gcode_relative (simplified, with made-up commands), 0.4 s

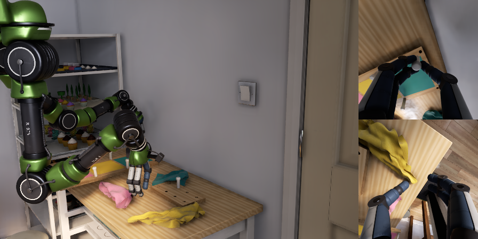R 339 -365 924, 0 0 -100, -84 -54 0, 38, tips 0 -28 145, 12 27 146, -12 27 147. L 716 321 882, 2 5 -100, 86 -51 -1, 0, tips 0 10 145, 12 -12 147, -12 -4 146. Base. Camera -204 -1303 1383, 59 78 -21, 80 -60 -3

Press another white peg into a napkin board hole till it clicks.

T2 G91 G1 X4.1 Y-1.1 Z-8.0 A1.0 B-0.4 C0.0 S0.0
